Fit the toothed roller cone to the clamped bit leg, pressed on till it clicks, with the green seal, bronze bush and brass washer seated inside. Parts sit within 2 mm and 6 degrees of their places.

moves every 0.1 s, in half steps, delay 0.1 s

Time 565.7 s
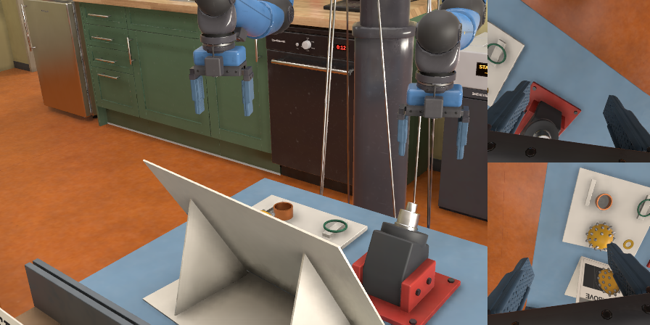C524 R484598549500600500596500471094e513562620 L582615520500600500596500471094e616563592

hold
B500500495
B500500483
B500500468
B500500455
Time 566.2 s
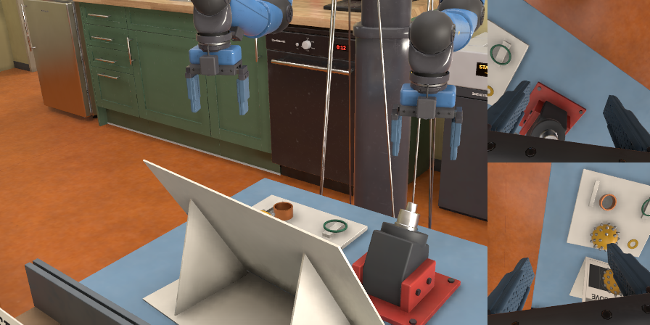C524 R480598553500600500595500468094e512562622 L577615520500600500595500468094e614563592

B500500444
B500500436
B500500433
B500500434
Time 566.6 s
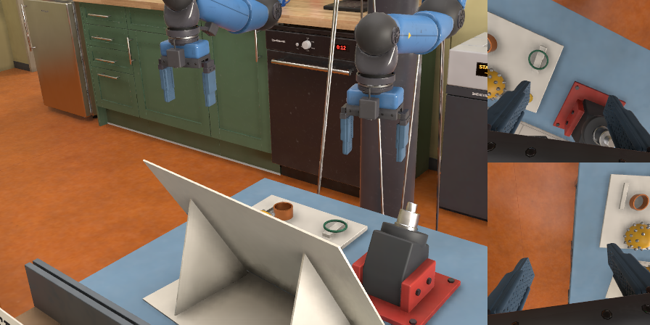C524 R462598573500600500587500451094e507562634 L552615524500600500587500451094e603563588

B500500439
B500500448
B500500461
B500500477
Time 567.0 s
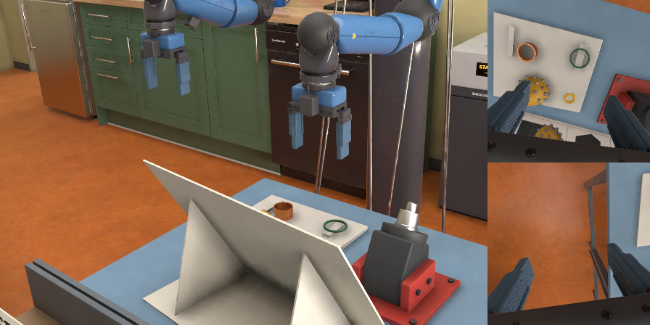C524 R448598598500600500577500436094e503562652 L527615533500600500577500436094e587563586

hold
hold
B500500500
R500504500 L500504500
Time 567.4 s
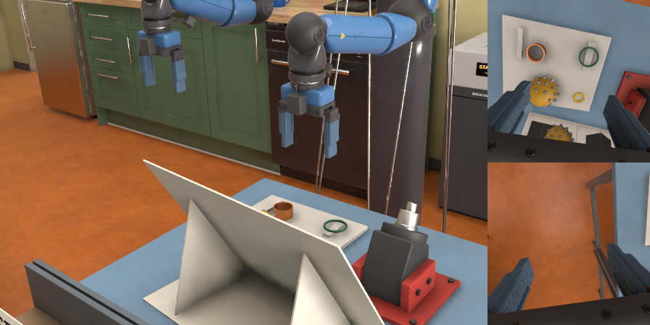C524 R448598600500600500576500435094e503562653 L525615534500600500576500435094e586563586

R499516503e500516500 L499516503e500516500
R499530503e500534500 L499530503e500534500
R500542500e500542500 L500542500e500542500
R499552498e503542501 L499550498e500540500
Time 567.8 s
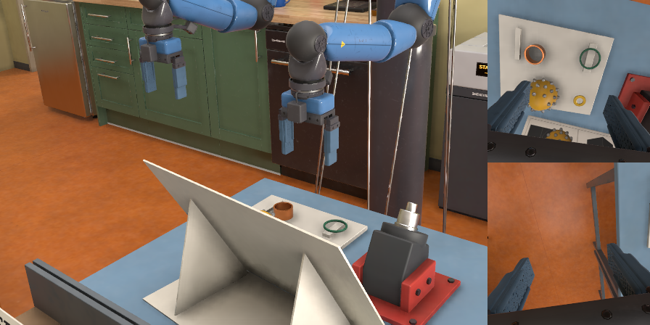C524 R447604600500600500576500435094e503568653 L525621534500600500576500435094e586569586

R502548499e503540501 L501546497e500540500
R503538501e501540502 L502538499e500540500
R500538500e500540500 L501540502e500540500
R500540500e500540500 L501540502e500540500
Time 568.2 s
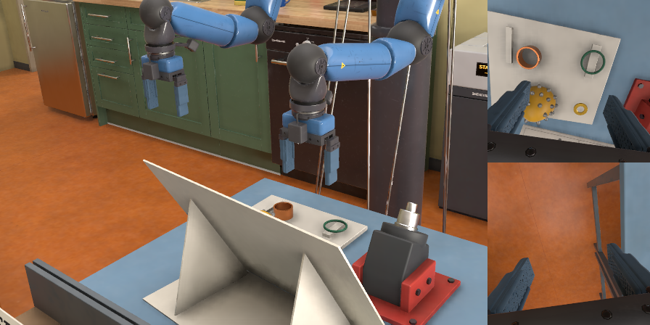C524 R448615600500600500576500435094e503577653 L525631534500600500576500435094e586578586

R500536500e500540500 L500536500e500540500
R500538500e500540500 L500538500e500540500
R500540500e500540500 L500540500e500540500
R501538502e500540500 L500538500e500540500
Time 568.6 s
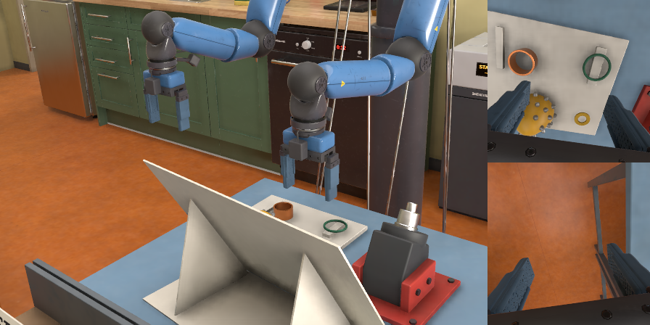C524 R448624600500600500576500435094e503586653 L525640534500600500576500435094e586587586

R501530502e497540499 L500530500e499540498
R500518500e497530499 L500516500e497532499
hold
hold
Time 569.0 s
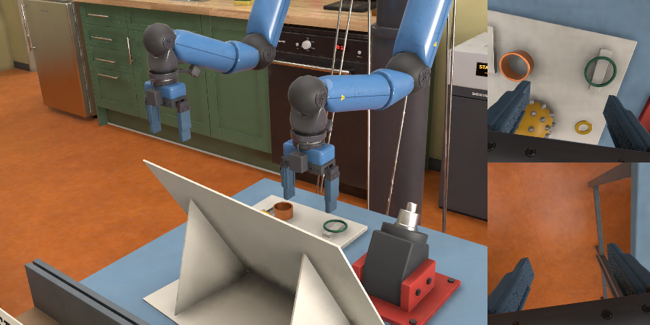C524 R448628600500600500576500435094e503592653 L525644534500600500576500435094e586594586

hold
L501502502
hold
L503504501500500500496
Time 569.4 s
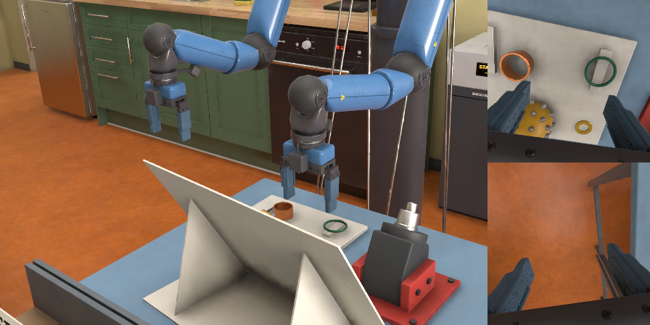C524 R448628600500600500576500435094e503592653 L525645534500600500576500435094e586593586

L508508499
L516512496500500500488
L524516495
L528518496500500500492
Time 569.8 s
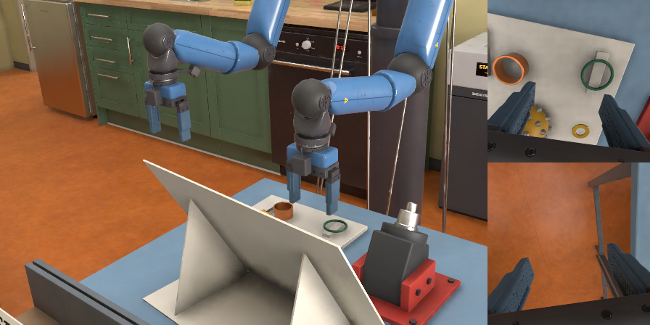C524 R448628600500600500576500435094e503592653 L528647533500600500576500435082e587594586

L530520495
L529520493500500500492
L530518495
L526516496500500500496
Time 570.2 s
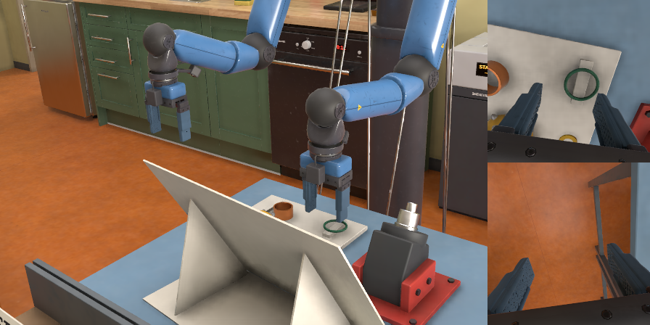C524 R448628600500600500576500435094e503592653 L535652532500600500576500435066e592596588

L520514497
L512510498
L506504500
hold
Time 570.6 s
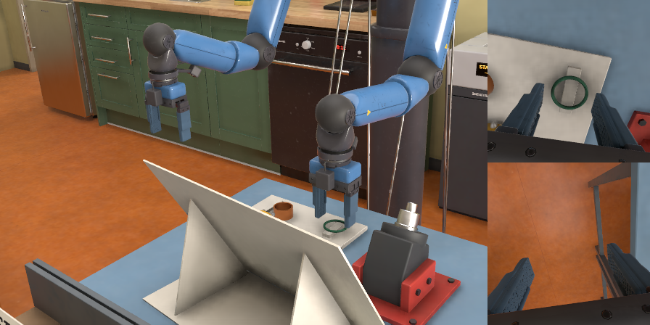C524 R448628600500600500576500435094e503592653 L538654531500600500576500435062e594596589

hold
L500504500500500500503
L500508500500500500496
L499510498
L499512496500500500495
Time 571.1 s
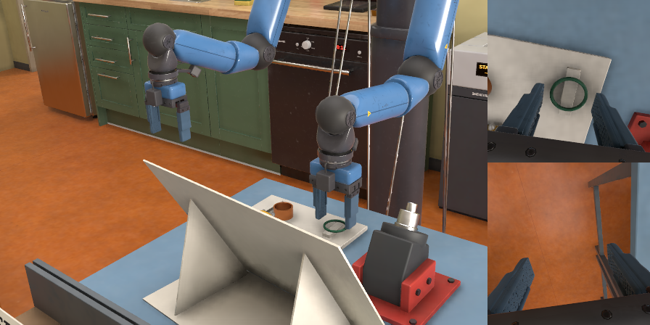C524 R448628600500600500576500435094e503592653 L538655531500600500576500435064e594596589

L499514498
L500512500
hold
hold
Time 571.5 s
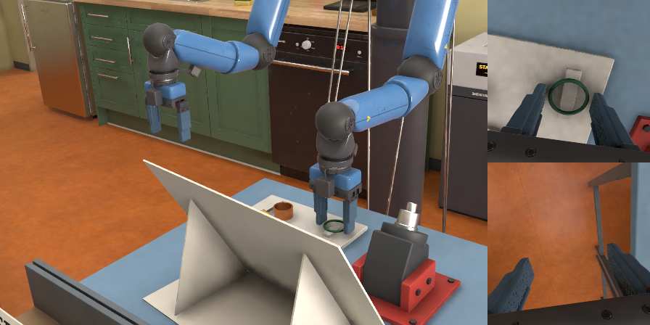C524 R448628600500600500576500435094e503592653 L538658531500600500576500435057e593596589

L500500500500500500486
hold
hold
hold
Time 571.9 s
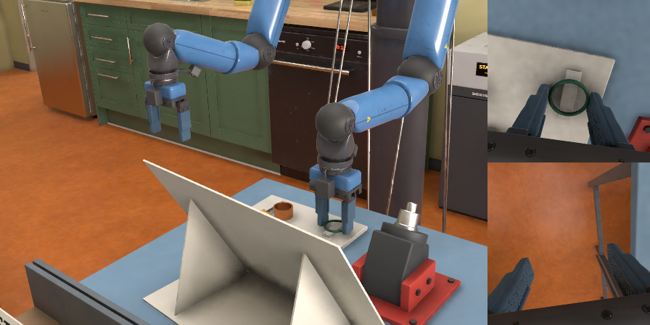C524 R448628600500600500576500435094e503592653 L538658531500600500576500435049e593596589

L500500500498500501492
hold
hold
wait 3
L501486502
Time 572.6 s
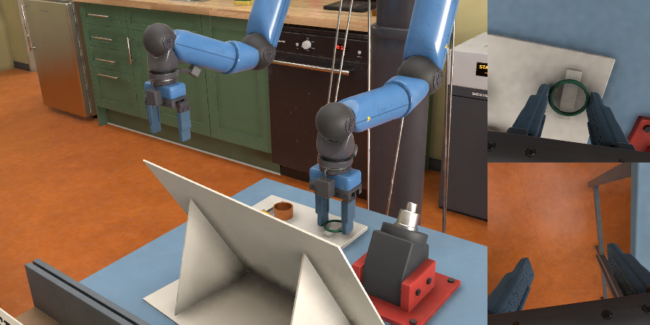C524 R448628600500600500576500435094e503592653 L538658531500600500576500435049e593596589

L499474503
L498464501
L501458497
L503454492497500503500
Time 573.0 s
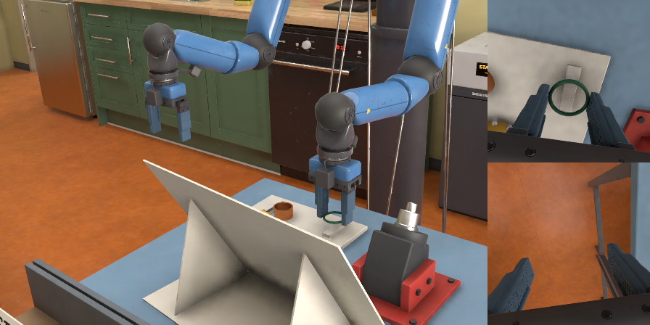C524 R448628600500600500576500435094e503592653 L538650531500600499576500435049e593596589

L508452488492500507500
L516448479488500509500
L523442470487500511500
L532440466485500512500
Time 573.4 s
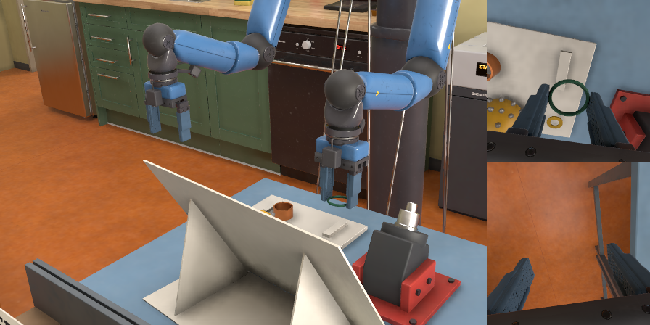C524 R448628600500600500576500435094e503592653 L541639526493599492576500435049e597597590

L538442460485500512500
L542446454485500512500
L545454449485500512500
L544462447483500513500
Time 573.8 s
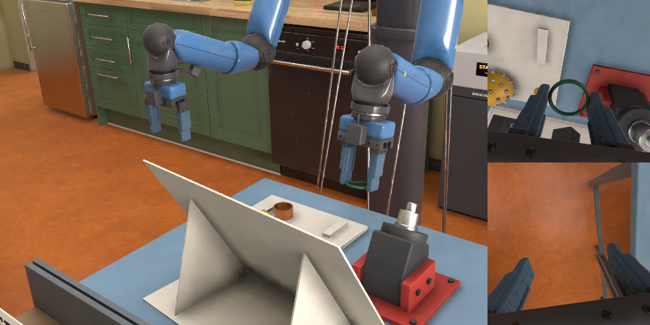C524 R448628600500600500576500435094e503592653 L549628518484597482576500434049e600598591

L540466448483500513500
L539470451485498512500
L539474451487498511500
L539476451486500509500
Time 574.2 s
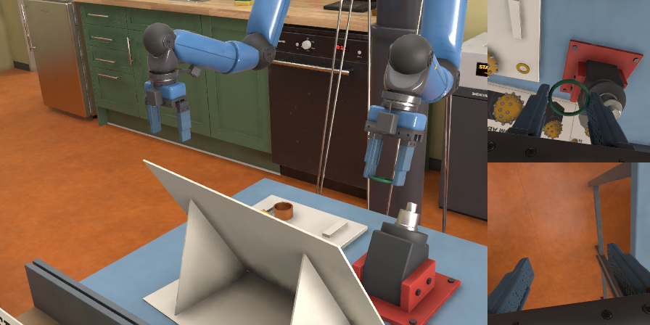C524 R448628600500600500576500435094e503592653 L558621506475592471576500435049e604598590

L535480452486500509500
L529488457488500509500
L524492463492500507500
L523494470495500504500
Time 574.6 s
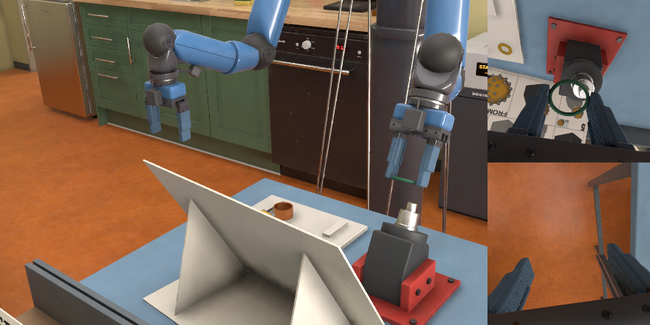C524 R448628600500600500576500435094e503592653 L566617495468587463576500435049e607598587

L519496476
L512498487
hold
hold
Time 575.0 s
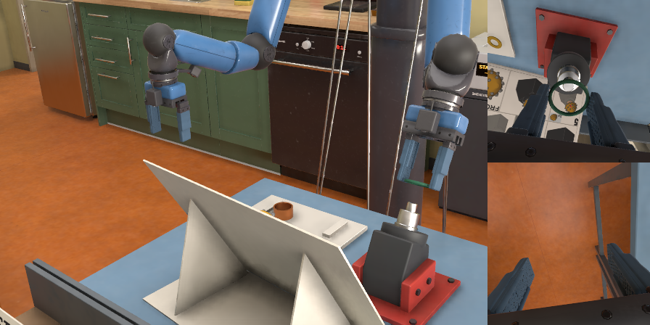C524 R448628600500600500576500435094e503592653 L569616492468587462576500435049e607597585

hold
hold
L497506497
L494512496
L493518492
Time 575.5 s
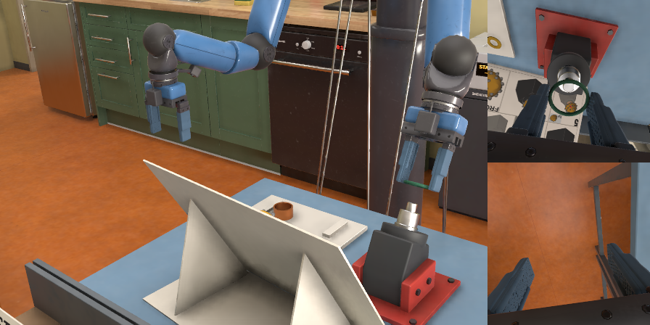C524 R448628600500600500576500435094e503592653 L568617492468587462576500435049e607597585

L492522490
L491524493
L491522493
L495520493
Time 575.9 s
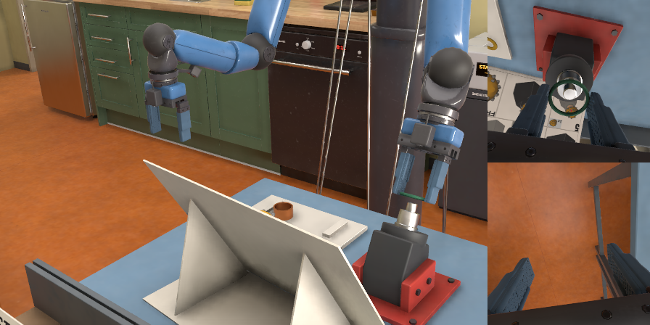C524 R448628600500600500576500435094e503592653 L566622490468587462576500435049e606597585

L497514493
hold
hold
hold
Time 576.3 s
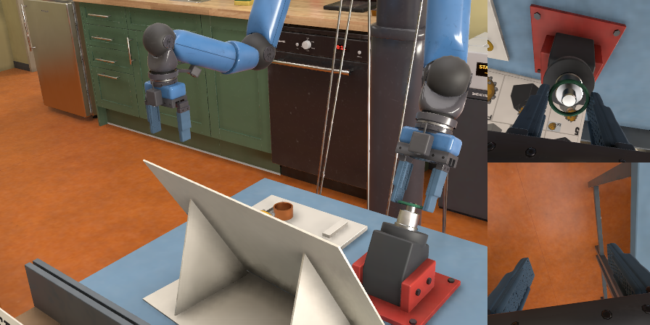C524 R448628600500600500576500435094e503592653 L566625488468587462576500435049e606597584

hold
L500502500
L497506497
L496510495
L495512493
L495512491
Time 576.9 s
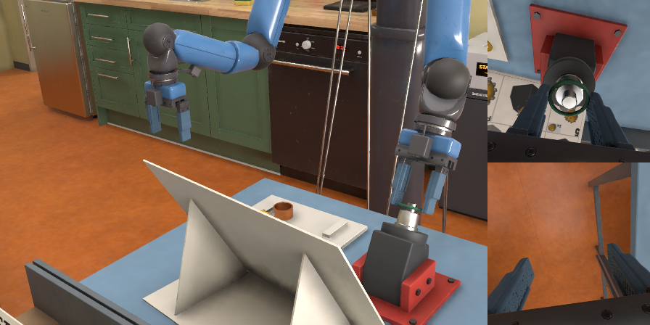C524 R448628600500600500576500435094e503592653 L565626488468587462576500435049e606597584

L495514491
L493516494
L493516494
L495514493
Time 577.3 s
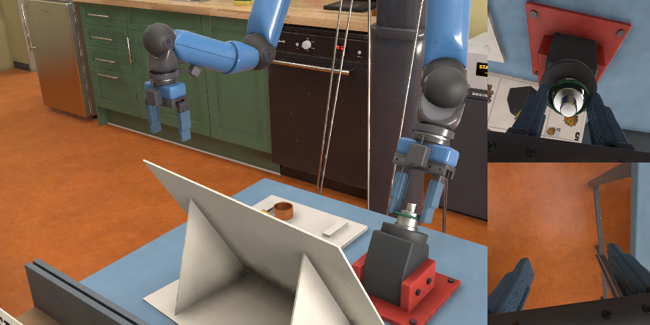C524 R448628600500600500576500435094e503592653 L564630486468587462576500435049e605597583

L495512493
L496510495
L497508497
L497508499
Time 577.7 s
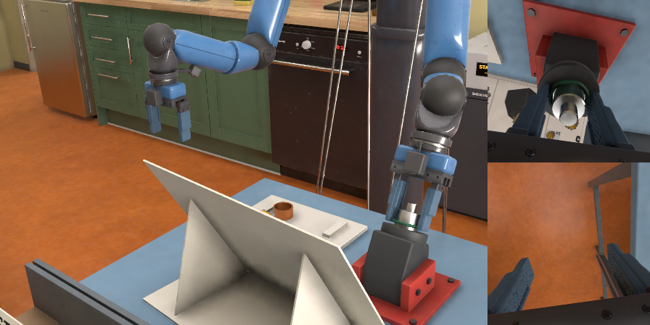C524 R448628600500600500576500435094e503592653 L563632485467587462576500435049e605596582

hold
hold
hold
L499500498500500500514
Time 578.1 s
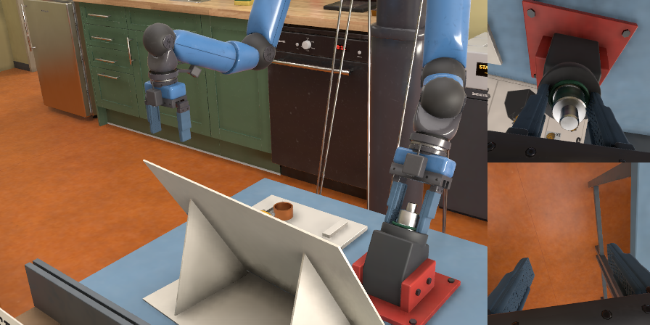C524 R448628600500600500576500435094e503592653 L562633485467587462576500435049e605596582

L501500497500500500509
hold
hold
hold
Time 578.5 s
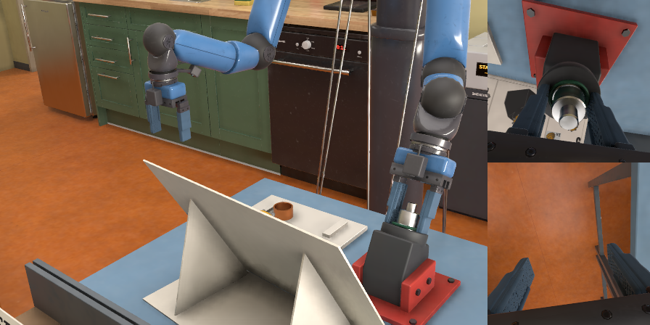C524 R448628600500600500576500435094e503592653 L563633485467587462576500435057e605596582

hold
hold
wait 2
L501498504
L502494506
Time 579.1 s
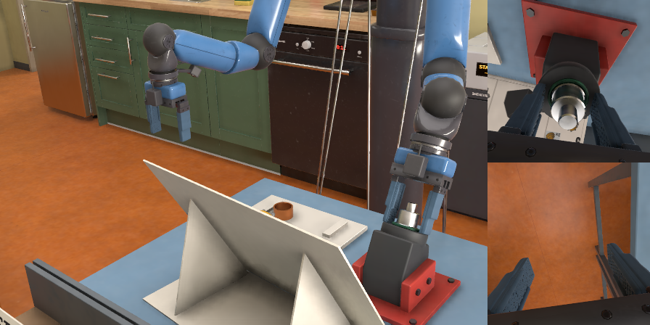C524 R448628600500600500576500435094e503592653 L563633485467587462576500435058e605596582

L505486507
L506480511
L505482509
L506488504
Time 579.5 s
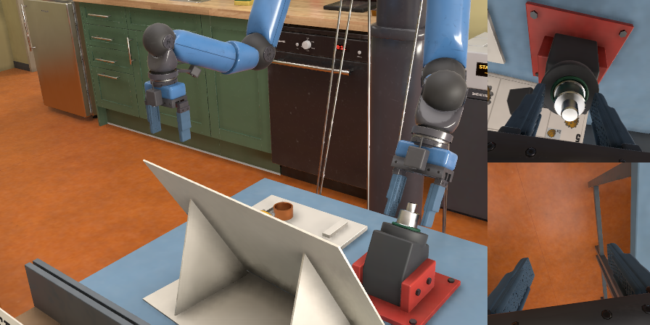C524 R448628600500600500576500435094e503592653 L564630487467587462576500435058e605597583

hold
hold
L500500500
hold
L501496502
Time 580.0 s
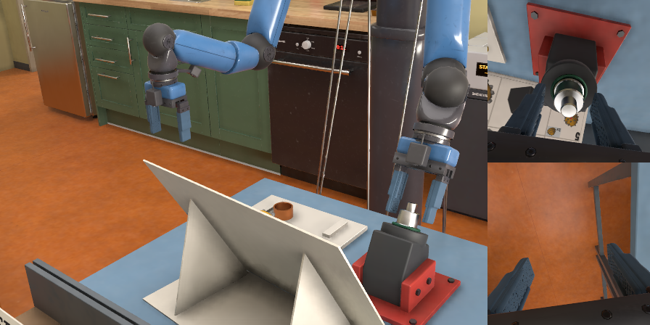C524 R448628600500600500576500435094e503592653 L564629487467587462576500435058e606597584

L505484507
L509470512
L513460517
L515460518
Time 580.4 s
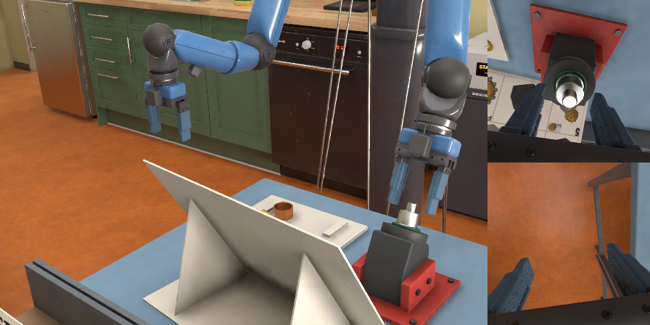C524 R448628600500600500576500435094e503592653 L566623489467587462576500435058e606597585

L511472517502500499500
L503486520503500497500
L489494532506500493500
L471500547510500492500
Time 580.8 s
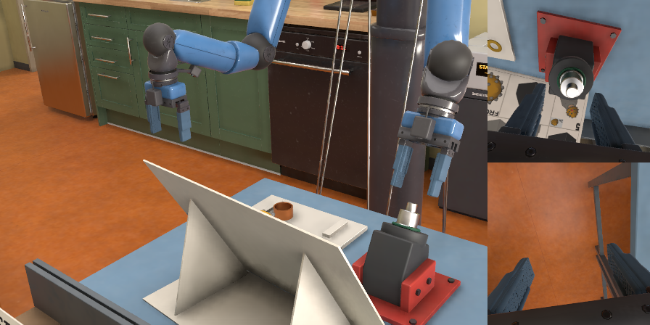C524 R448628600500600500576500435094e503592653 L567619493469588463576499435058e607598586

L450506560512500491500
L440510568513500489500
L439508566513500489500
L443510563513500489503
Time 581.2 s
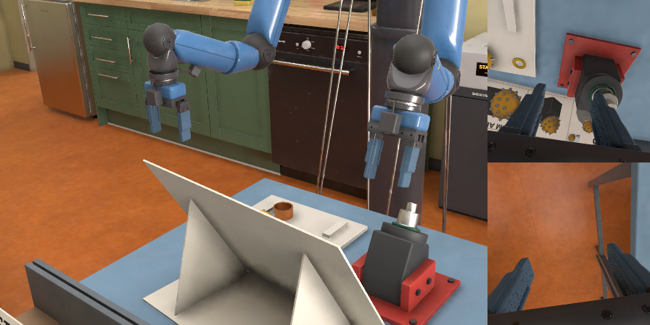C524 R448628600500600500576500435094e503592653 L554621509477593472576499435058e603598589

L441516559515500488500
L440522557515500490500
L443528558515500490496
L445534557515500488500
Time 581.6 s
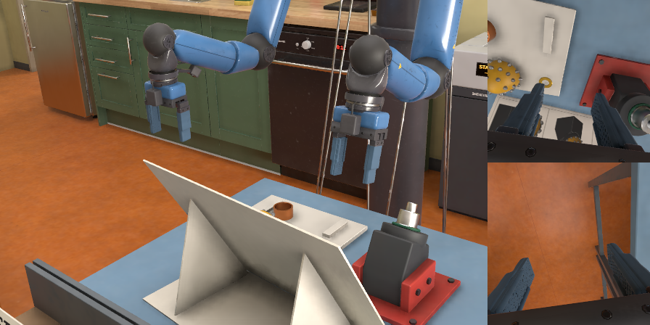C524 R448628600500600500576500435094e503592653 L541626522486597483576499435061e597597590

L444538556513502489500
L448540554514502491505
L451542551514500491500
L452542548514500491500
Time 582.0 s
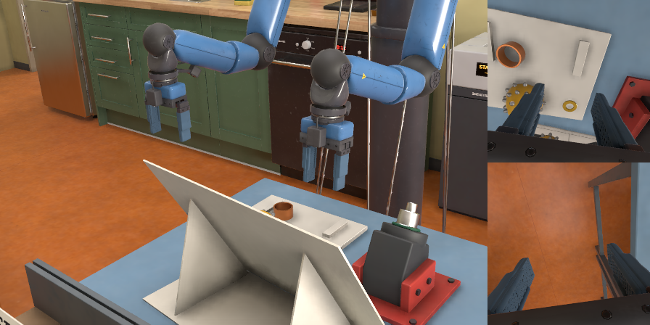C524 R448628600500600500576500435094e503592653 L531634532493599492576499435061e592596590

L454536543512500491500
L456534540510500492500
L460532535
L464530529
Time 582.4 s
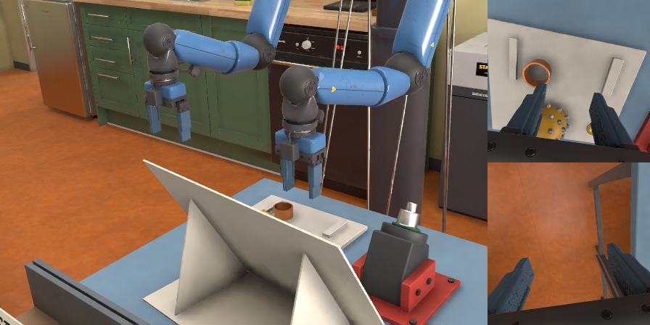C524 R448628600500600500576500435094e503592653 L521642542501600499576499435056e585594589

L469528527
L473526525
L478524521
L483518517
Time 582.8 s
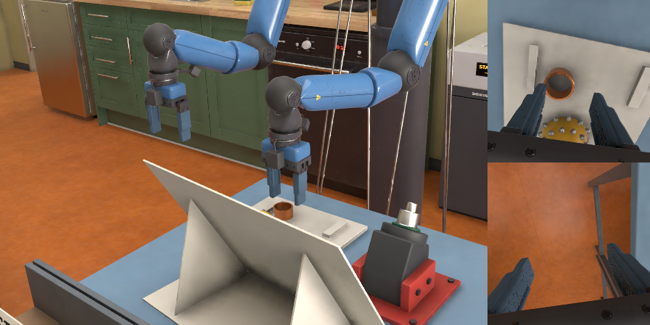C524 R448628600500600500576500435094e503592653 L514649547500600499576499435056e582593590

L489510511
L497502503
hold
hold
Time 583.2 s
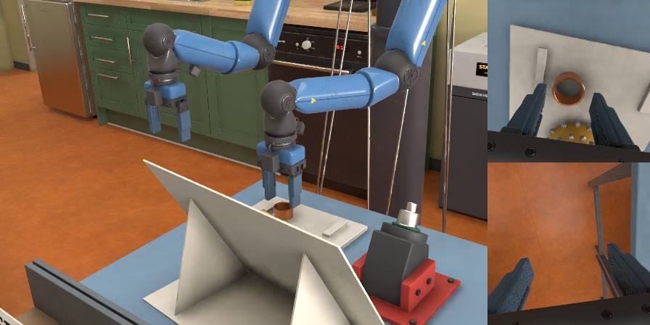C524 R448628600500600500576500435094e503592653 L512651549500600499576499435056e581593590

L500504500500500500503
L500510500500500500497
L501514502
L501516504500500500496
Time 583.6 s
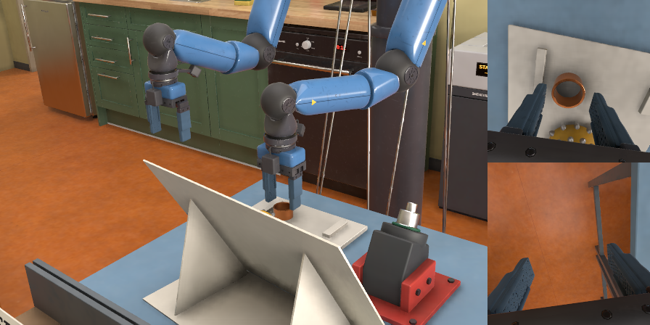C524 R448628600500600500576500435094e503592653 L512653549500600499576500435056e581593591

L501518504500500500506
L501516502
L500514500
L500510500
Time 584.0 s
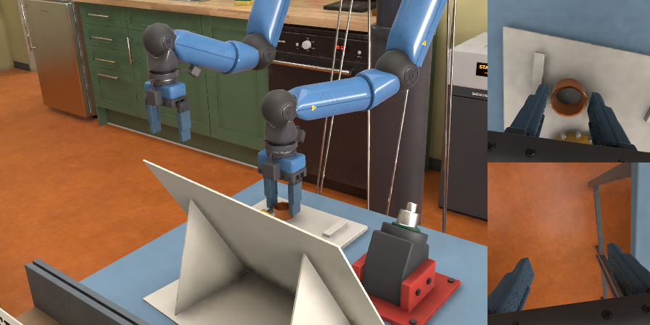C524 R448628600500600500576500435094e503592653 L512656550500600500576499435052e581593591

L502506499
hold
hold
L500498500500500500482
hold
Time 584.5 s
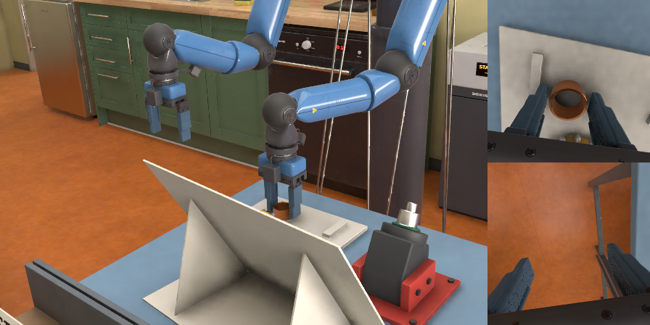C524 R448628600500600500576500435094e503592653 L512657550500600500576500435052e581593591

hold
hold
hold
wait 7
L500484500
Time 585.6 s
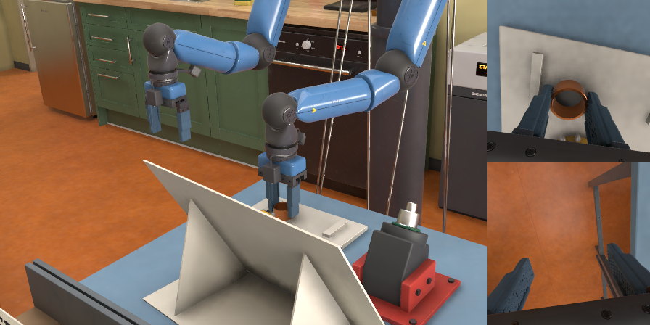C524 R448628600500600500576500435094e503592653 L512657550500600500576500435043e581593591

L502468499
L502458499
L502454499
L502452495497500503500
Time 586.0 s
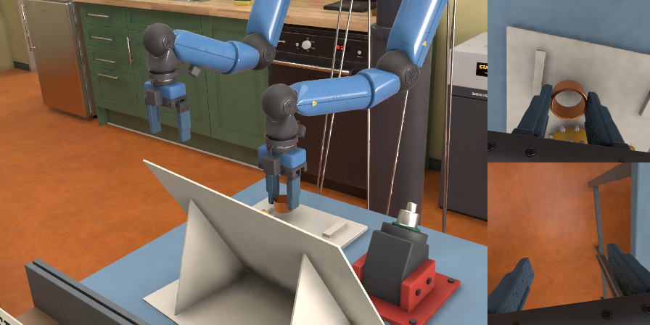C524 R448628600500600500576500435094e503592653 L513650549500600499576500435043e581593591

L505454490493500505500
L520456480492500507500
L535458468490500508500
L549460456488500509500
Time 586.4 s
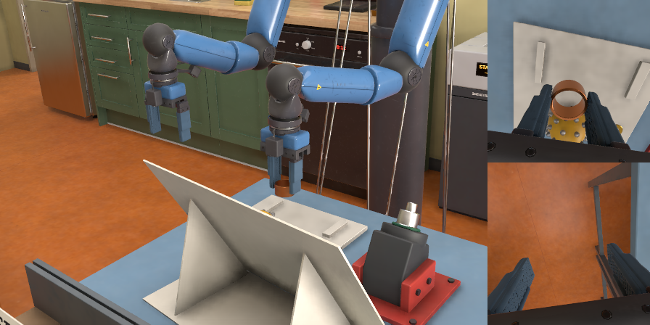C524 R447628600500600500576500435094e503592653 L515641547496600495576500435043e584594591

L562460444487500511500
L572464441487500511500
L573466438486500509500
L566464438486500509500
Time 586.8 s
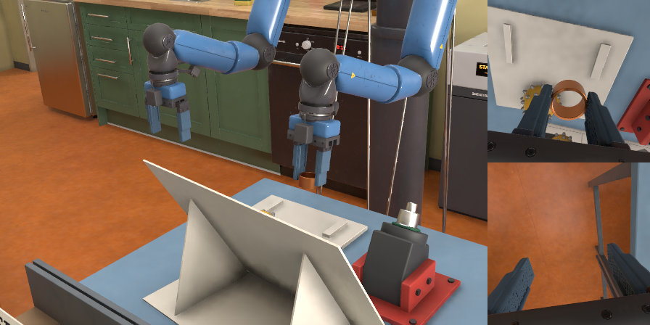C524 R448628600500600500576500435094e503592653 L528633535488598486576500434043e594597593

L559462437487500511500
L557464436485500512500
L554466434485500510500
L555470436486500509500
